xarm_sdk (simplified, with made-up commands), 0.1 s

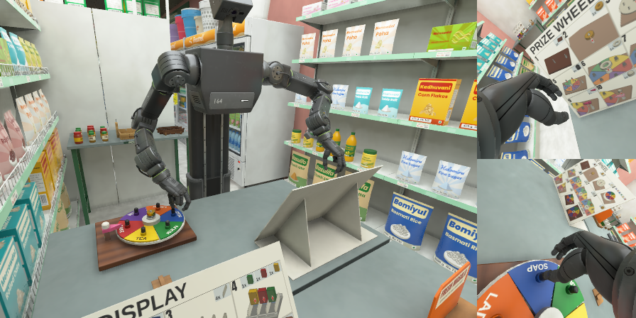R 191 -251 85, -1 -1 -100, 64 77 -1, 31, tips 13 18 105, 20 61 105, 5 61 105, -8 34 56, -18 33 50. L 378 320 202, 0 0 -100, -97 -26 0, 31, tips 13 -17 105, 20 -61 106, 6 -61 106, -9 -34 56, -18 -33 50. Base. Camera 970 -470 540, -81 49 -32, 50 86 3
right.set_servo_cartesian([191.1, -251.2, 85.2, -179.3, -0.2, 140.1])
right.set_gripper_position(324)
right.move_thumb(13.0, 17.9, 105.5)
right.move_index(19.9, 61.2, 105.1)
right.move_middle(5.2, 61.1, 104.9)
right.move_ring(-8.2, 33.9, 55.6)
right.move_little(-18.2, 32.8, 50.3)
left.set_servo_cartesian([378.4, 320.2, 201.6, -179.9, -0.2, -75.0])
left.set_gripper_position(331)
left.move_thumb(12.7, -17.2, 104.7)
left.move_index(20.4, -60.9, 105.8)
left.move_middle(5.9, -61.5, 105.7)
left.move_ring(-8.6, -33.7, 55.6)
left.move_little(-17.6, -33.0, 50.1)
base.move(0.0, 0.0, 0.0)

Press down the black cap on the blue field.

right.set_servo_cartesian([190.8, -252.8, 100.0, -180.0, -0.1, 140.1])
right.set_gripper_position(353)
right.move_thumb(14.0, 15.4, 105.8)
right.move_index(19.9, 61.3, 105.1)
right.move_middle(5.1, 60.6, 105.0)
right.move_ring(-8.2, 33.9, 56.1)
right.move_little(-18.1, 32.8, 50.3)
left.set_servo_cartesian([378.3, 320.0, 201.8, -179.8, -0.2, -75.0])
left.set_gripper_position(327)
left.move_thumb(13.4, -17.1, 104.5)
left.move_ring(-8.6, -33.7, 55.5)
left.move_little(-17.3, -33.0, 50.3)
base.move(-0.1, 0.0, 0.0)
